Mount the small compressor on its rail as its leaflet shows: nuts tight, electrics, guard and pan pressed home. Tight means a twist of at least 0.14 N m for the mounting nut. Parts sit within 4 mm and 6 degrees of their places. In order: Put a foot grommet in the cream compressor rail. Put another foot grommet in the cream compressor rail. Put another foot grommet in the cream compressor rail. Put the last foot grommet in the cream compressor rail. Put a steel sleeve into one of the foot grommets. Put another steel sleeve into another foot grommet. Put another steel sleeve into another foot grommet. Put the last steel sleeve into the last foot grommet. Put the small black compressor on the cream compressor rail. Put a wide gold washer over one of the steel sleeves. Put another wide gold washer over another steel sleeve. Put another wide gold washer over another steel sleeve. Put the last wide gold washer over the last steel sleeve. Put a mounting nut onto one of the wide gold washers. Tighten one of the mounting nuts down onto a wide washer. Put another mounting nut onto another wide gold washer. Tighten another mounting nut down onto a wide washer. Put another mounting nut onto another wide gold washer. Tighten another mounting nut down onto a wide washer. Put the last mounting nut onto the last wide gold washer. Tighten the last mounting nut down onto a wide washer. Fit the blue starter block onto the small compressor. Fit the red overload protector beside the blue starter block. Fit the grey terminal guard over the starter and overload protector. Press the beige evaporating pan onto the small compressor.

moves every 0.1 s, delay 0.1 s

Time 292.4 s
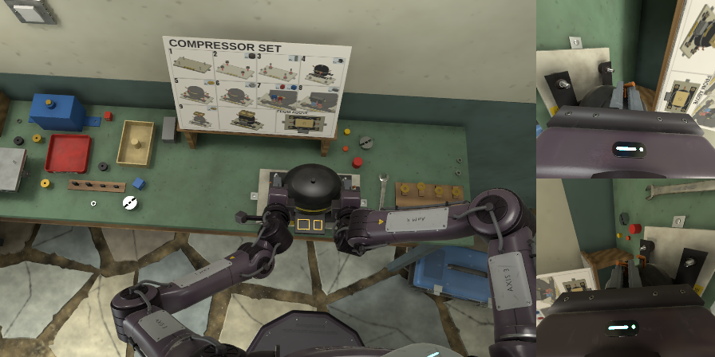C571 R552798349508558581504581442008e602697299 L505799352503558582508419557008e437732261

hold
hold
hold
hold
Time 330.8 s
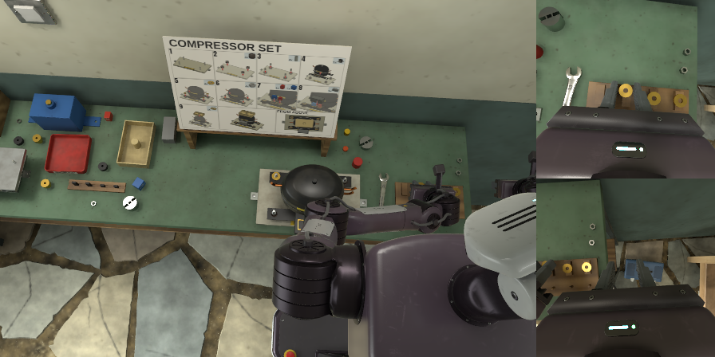C571 R662807352506591541600495496038e697688286 L611824358503582558600500495028e529742308

hold
L499499499500500499497
hold
hold
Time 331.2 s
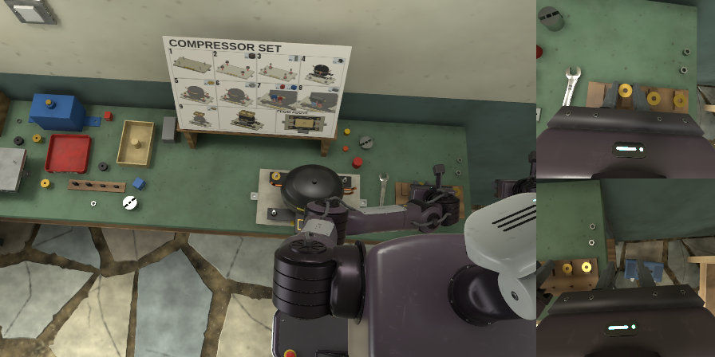C571 R662807352506591541600495496038e697688286 L611824358503582558600500495024e529742308

hold
hold
L499493499
L498486499
L496481498500501499500
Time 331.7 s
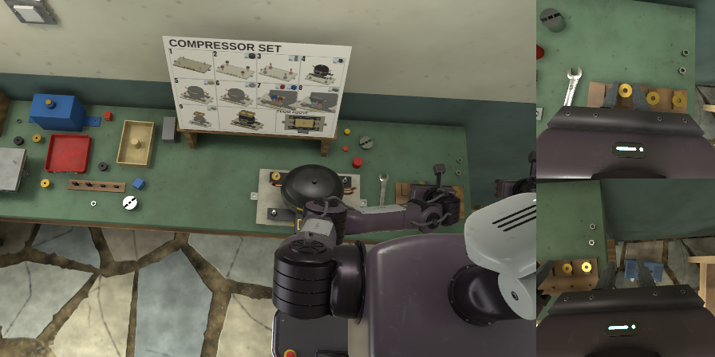C571 R662807352506591541600495496038e697688286 L611821358504582558600499495024e527742308

L491479496501503498500
L482479490501508495500
L472481483501511493500
L465484480500511492500
